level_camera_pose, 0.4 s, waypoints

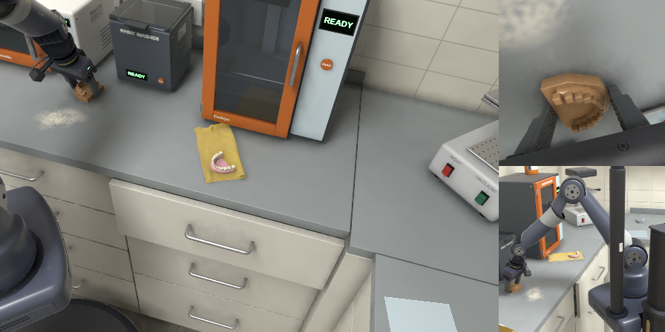R -382 681 929, 12 94 31, -93 0 36, 62. Camera 700, 8 71 70, 99 -11 0
R404670482512594531407500536062

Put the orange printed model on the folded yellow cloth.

R408662479512594532407500536053
